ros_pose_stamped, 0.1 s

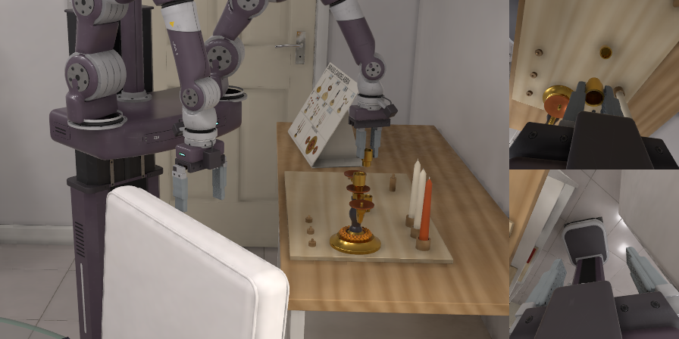R 328 -122 196, 0 0 -100, 0 -100 0, 94. L 355 428 189, 0 1 -100, 51 86 1, 27. Base. Camera 1423 -1092 751, -66 68 -32, 71 70 2
right_pose: {position: {x: 0.3276, y: -0.1221, z: 0.1963}, orientation: {x: 1.000, y: 0.000, z: -0.001, w: 0.001}}
right_gripper: {position: 0.0940}
left_pose: {position: {x: 0.3547, y: 0.4276, z: 0.1889}, orientation: {x: -0.265, y: -0.964, z: -0.005, w: 0.002}}
left_gripper: {position: 0.0271}
base: {forward: 0.0000, left: 0.0000, turn_left: 0.000}

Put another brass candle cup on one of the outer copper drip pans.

right_pose: {position: {x: 0.3274, y: -0.1222, z: 0.1963}, orientation: {x: 1.000, y: 0.000, z: -0.001, w: 0.000}}
left_pose: {position: {x: 0.3586, y: 0.3828, z: 0.2054}, orientation: {x: -0.076, y: -0.997, z: 0.001, w: 0.002}}
left_gripper: {position: 0.0000}
